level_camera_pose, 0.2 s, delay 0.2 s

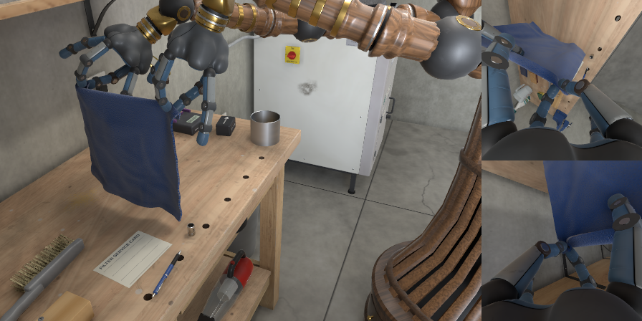R -370 342 920, -77 57 -28, -23 -66 -71, 1, tips 0 2 175, 116 0 177, 2 22 173, -115 0 177. L -143 342 789, -44 90 -2, 72 36 60, 0, tips 0 3 178, 116 0 176, 4 -17 177, -115 0 177. Camera 820, -1 52 86, 100 2 0
R407585480423557472477434429001t500500500i500500500m500500500r500500500 L464585447456590498572536560000t500500500i500500500m500500500r500500500

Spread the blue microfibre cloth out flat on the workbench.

R407585480423557472477434429000t500521482m497471482 Lt500473479m496537472r499500500
